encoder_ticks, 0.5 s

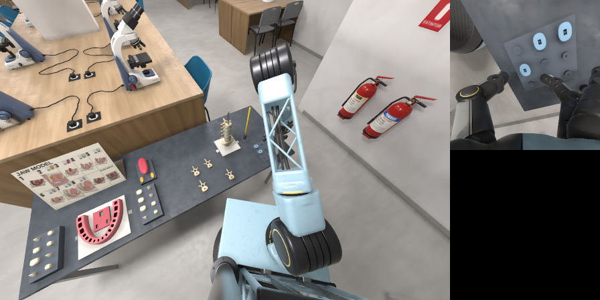R joints -23 56 -31 111 57 30 -64, 654 -27 82, -1 -1 -100, 97 25 -1, 62, tips 0 -44 175, 30 125 157, 0 42 178, -30 125 157. Torso joints 580. Camera 10 214 998, 54 9 -84, 16 -99 0
1791,2687,1695,3315,2702,2390,1315,62,0,-44,175,30,125,157,0,42,178,-30,125,157,580

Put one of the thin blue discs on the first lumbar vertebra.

1816,2696,1712,3307,2707,2381,1288,62,0,-44,175,30,124,157,0,41,178,-30,125,157,580
